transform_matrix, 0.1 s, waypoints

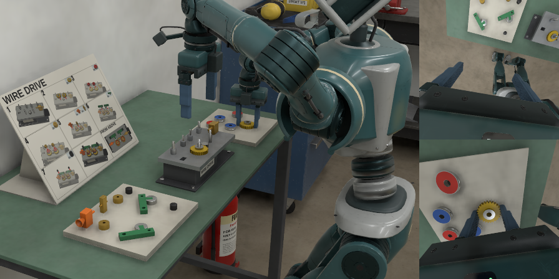R 410 -335 13, 0 0 -100, -99 -11 0, 47. L 286 303 320, 0 0 -100, 0 -100 0, 110. Base. Camera -234 1415 791, 37 -83 -41, -91 -42 3
right matrix: 0.115 -0.993 -0.002 0.410 -0.993 -0.115 0.001 -0.335 -0.001 0.002 -1.000 0.013; gripper: 0.047
left matrix: 1.000 0.001 0.001 0.286 0.001 -1.000 0.000 0.303 0.001 0.000 -1.000 0.320; gripper: 0.110
base: 0.000 0.000 0.000

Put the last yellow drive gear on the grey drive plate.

right matrix: 0.120 -0.993 -0.001 0.410 -0.993 -0.120 0.001 -0.335 -0.001 0.001 -1.000 0.017; gripper: 0.038
